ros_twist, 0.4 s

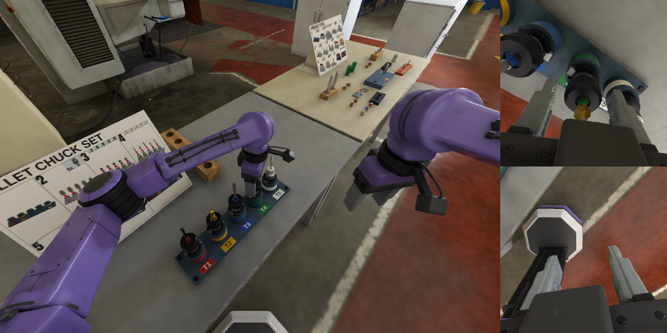R 356 -248 1103, 1 0 -100, 19 -98 0, 59. L 499 -14 975, 0 0 -100, 95 -31 0, 66. Base. Head 0 49. Camera 128 0 1473, 66 0 -75, 0 -100 0

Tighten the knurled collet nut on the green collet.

right_twist: {linear: {x: 0.000, y: 0.000, z: 0.000}, angular: {x: 0.00, y: 0.00, z: 0.00}}
right_gripper: {position: 0.059}
left_twist: {linear: {x: 0.000, y: 0.000, z: 0.000}, angular: {x: 0.00, y: 0.00, z: 0.65}}
left_gripper: {position: 0.066}
cmd_vel: {linear: {x: 0.000, y: 0.000}, angular: {z: 0.000}}
head: {pan: 0.00, tilt: 0.00}
